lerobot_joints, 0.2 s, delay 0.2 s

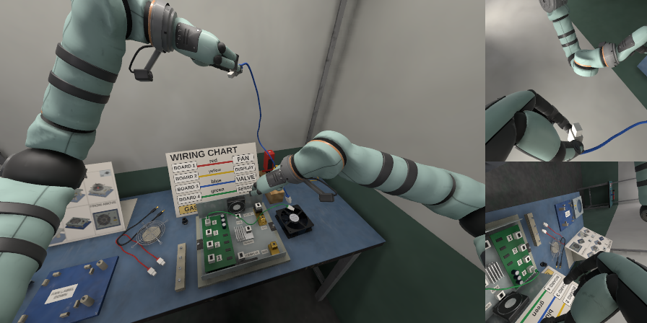R joints 76 56 -53 118 -115 68 121, 455 -45 316, 57 7 -82, -27 96 -10, 33, tips 13 8 104, 13 71 105, 6 36 63. L joints 89 44 -20 87 132 -87 -60, 497 32 612, 71 -58 -41, 63 77 0, 5, tips 12 -26 104, 13 -50 105, 5 -38 53. Torso joints 296. Base. Camera 124 3 643, 82 3 -57, 3 -100 0
{"right_j1.pos": 76.4, "right_j2.pos": 56.4, "right_j3.pos": -53.5, "right_j4.pos": 118.4, "right_j5.pos": -115.1, "right_j6.pos": 68.5, "right_j7.pos": 121.2, "right_grip.pos": 41, "right_thumb_x.pos": 12.5, "right_thumb_y.pos": 7.8, "right_thumb_z.pos": 104.1, "right_index_x.pos": 12.9, "right_index_y.pos": 71.2, "right_index_z.pos": 105.0, "right_middle_x.pos": 5.7, "right_middle_y.pos": 36.1, "right_middle_z.pos": 62.5, "left_j1.pos": 89.2, "left_j2.pos": 43.7, "left_j3.pos": -19.7, "left_j4.pos": 86.9, "left_j5.pos": 131.6, "left_j6.pos": -86.7, "left_j7.pos": -59.5, "left_grip.pos": 7, "left_thumb_x.pos": 12.2, "left_thumb_y.pos": -26.2, "left_thumb_z.pos": 104.3, "left_index_x.pos": 13.1, "left_index_y.pos": -50.4, "left_index_z.pos": 105.0, "left_middle_x.pos": 5.1, "left_middle_y.pos": -37.8, "left_middle_z.pos": 52.8, "t1.pos": 295.7, "forward.pos": 0.0, "left.pos": 0.0, "turn_left.pos": 0.0}

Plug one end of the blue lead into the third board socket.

{"right_j1.pos": 64.9, "right_j2.pos": 61.0, "right_j3.pos": -49.4, "right_j4.pos": 111.5, "right_j5.pos": -102.7, "right_j6.pos": 60.9, "right_j7.pos": 104.0, "right_grip.pos": 41, "right_thumb_x.pos": 12.6, "right_thumb_y.pos": 7.7, "right_thumb_z.pos": 104.1, "right_index_x.pos": 12.9, "right_index_y.pos": 71.4, "right_index_z.pos": 105.0, "right_middle_x.pos": 5.7, "right_middle_y.pos": 36.1, "right_middle_z.pos": 62.6, "left_j1.pos": 89.2, "left_j2.pos": 43.7, "left_j3.pos": -19.7, "left_j4.pos": 86.9, "left_j5.pos": 131.6, "left_j6.pos": -86.8, "left_j7.pos": -59.5, "left_grip.pos": 0, "left_thumb_x.pos": 12.4, "left_thumb_y.pos": -33.2, "left_thumb_z.pos": 102.4, "left_index_x.pos": 14.2, "left_index_y.pos": -42.9, "left_index_z.pos": 102.7, "left_middle_x.pos": 5.1, "left_middle_y.pos": -37.9, "left_middle_z.pos": 52.8, "t1.pos": 295.8, "forward.pos": 0.0, "left.pos": 0.0, "turn_left.pos": 0.0}
